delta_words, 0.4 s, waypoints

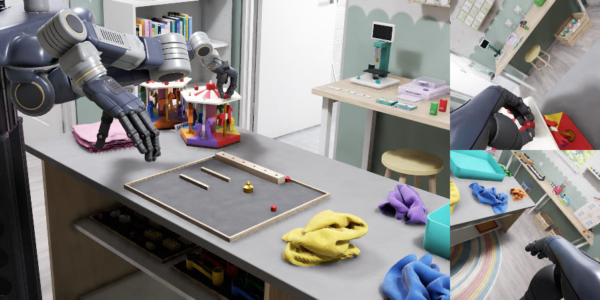R -175 430 1148, 1 100 0, 93 -2 -37, 96, tips 15 -12 123, 21 106 124, 4 106 125, -13 107 122, -28 104 102. L 13 627 2226, -6 97 21, -77 9 -64, 8, tips 15 -35 124, 24 -57 126, 6 -59 125, -10 -42 58, -22 -41 52. Base. Camera 816, 1 35 94, 100 -2 0

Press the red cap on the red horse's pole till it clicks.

R right 0t500500500 L right 0 tipaway 0 open 9t500504500i500495500m500496500r500501501l500500500 B500500500
